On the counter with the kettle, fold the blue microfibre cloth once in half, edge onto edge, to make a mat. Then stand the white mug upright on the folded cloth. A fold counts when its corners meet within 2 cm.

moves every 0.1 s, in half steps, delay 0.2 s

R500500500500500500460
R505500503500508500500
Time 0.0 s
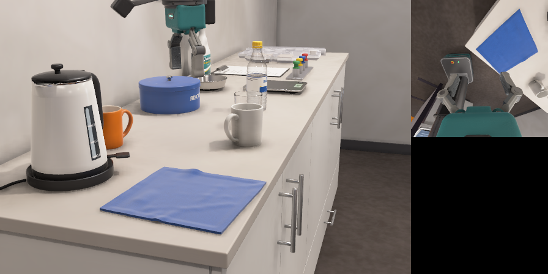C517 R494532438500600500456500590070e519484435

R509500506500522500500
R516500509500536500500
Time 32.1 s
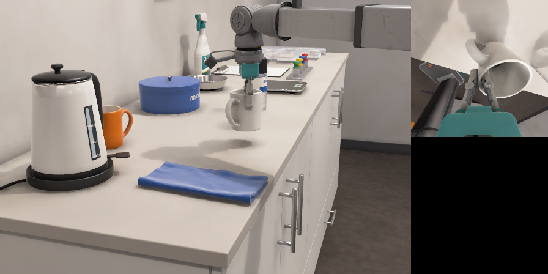C517 R526571553500600500490500600005e544522535

R467500415
R466500409
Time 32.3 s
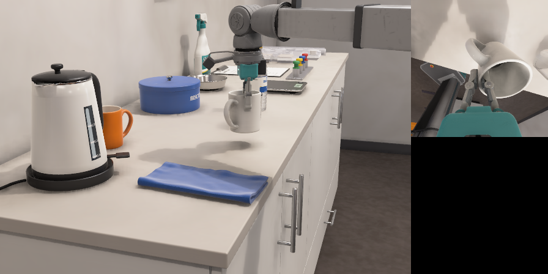C517 R524570546500600500490500599005e541522528

R466500409
R467500411
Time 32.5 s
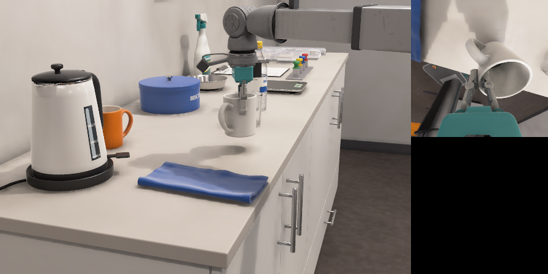C517 R520571536501600500490500599005e538522519

R467500411
R466498409
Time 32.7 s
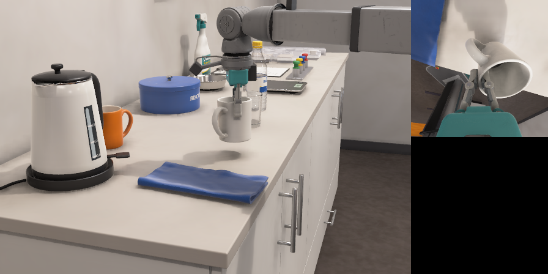C517 R516571526501600500490500599005e535522510

R466498409
R466498409
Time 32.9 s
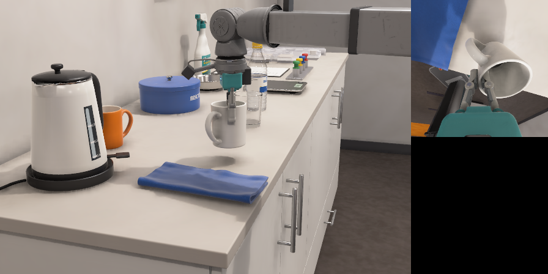C517 R513571516501600500490500599005e532522501

R467500411
R467500411
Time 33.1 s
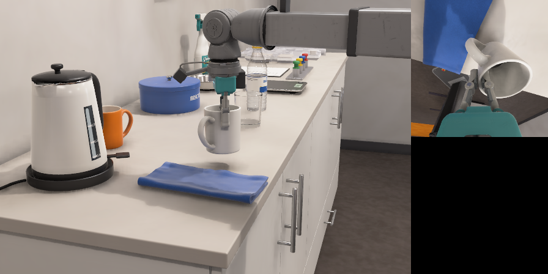C517 R509570506501600500490500599005e529522492

R467500413
R473498430
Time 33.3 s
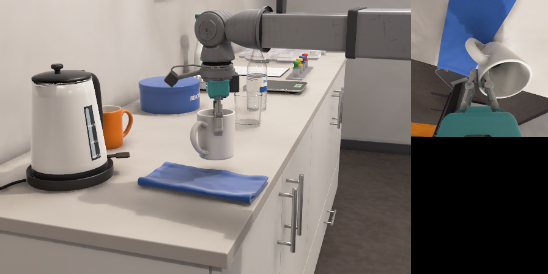C517 R505571496501600500490500599005e526522483

R481498451
R491498475
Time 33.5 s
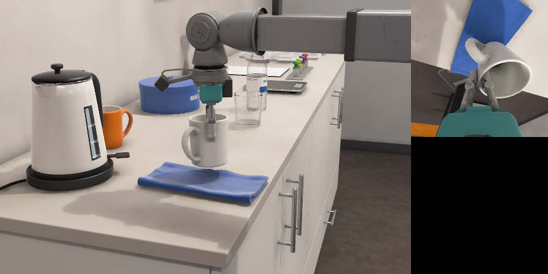C517 R501571487501600500490500599005e523522476

hold
hold
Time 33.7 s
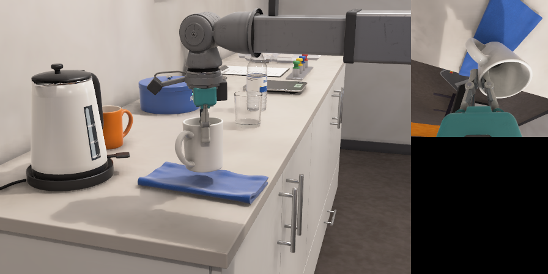C517 R500571482500600500490500599005e522522473

hold
R502500500
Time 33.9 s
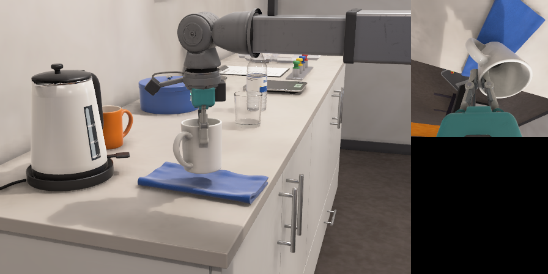C517 R500571482500600500490500599005e522522473

R500510500e502512500
R500526500e500528500
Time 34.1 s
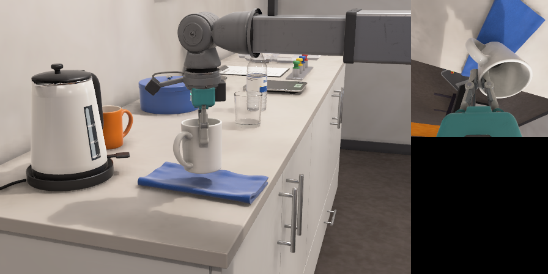C517 R500571482500600500490500599005e522522473

R500536500e502538500
R500534500e502536500
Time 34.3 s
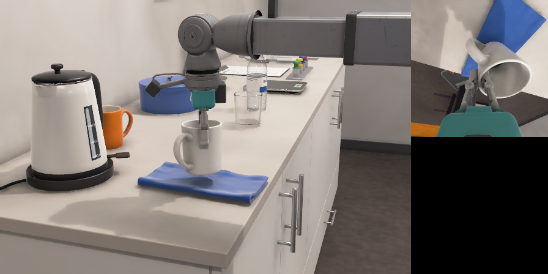C517 R500573482500600500490500599005e522524473

R502520500e502524500
Re502508500
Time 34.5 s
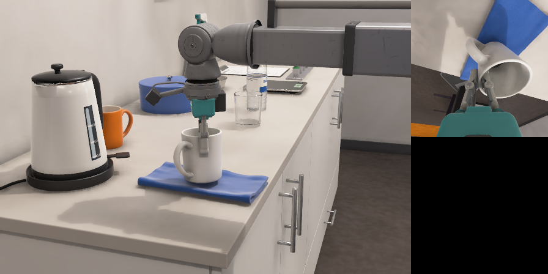C517 R500577482500600500490500599005e522528473

hold
hold
